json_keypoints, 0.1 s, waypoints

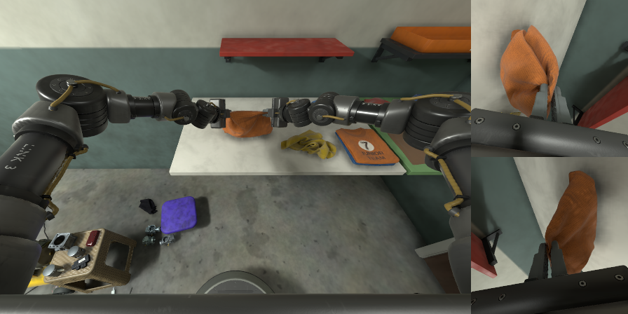R 771 -136 960, 76 42 -50, -55 -1 -83, 7. L 772 30 956, 77 -40 -50, 55 1 84, 8. Base. Head 0 49. Camera 129 0 1393, 66 0 -75, 0 -100 0
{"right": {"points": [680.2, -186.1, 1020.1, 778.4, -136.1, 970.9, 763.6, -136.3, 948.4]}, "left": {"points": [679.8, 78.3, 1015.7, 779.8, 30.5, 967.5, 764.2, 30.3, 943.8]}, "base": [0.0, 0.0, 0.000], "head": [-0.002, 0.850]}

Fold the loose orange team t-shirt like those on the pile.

{"right": {"points": [666.8, -186.5, 1006.7, 764.0, -136.7, 955.5, 749.7, -136.9, 934.4]}, "left": {"points": [666.6, 77.7, 1003.0, 765.6, 30.2, 952.6, 750.4, 30.0, 930.3]}, "base": [-0.1, 0.0, 0.000], "head": [-0.005, 0.849]}
